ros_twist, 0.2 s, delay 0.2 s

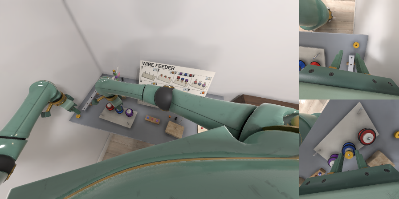R 449 101 74, 0 -1 -100, 87 49 0, 36. L 477 350 92, 0 0 -100, 64 77 0, 38. Base. Head -15 58. Camera 108 -17 640, 51 -14 -85, -26 -97 0

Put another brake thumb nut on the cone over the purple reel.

right_twist: {linear: {x: -0.040, y: -0.075, z: 0.080}, angular: {x: 0.01, y: 0.01, z: 0.27}}
right_gripper: {position: 0.035}
left_twist: {linear: {x: 0.018, y: 0.000, z: 0.035}, angular: {x: 0.00, y: -0.01, z: 0.63}}
left_gripper: {position: 0.042}
cmd_vel: {linear: {x: 0.000, y: 0.000}, angular: {z: 0.00}}
head: {pan: 0.00, tilt: 0.00}
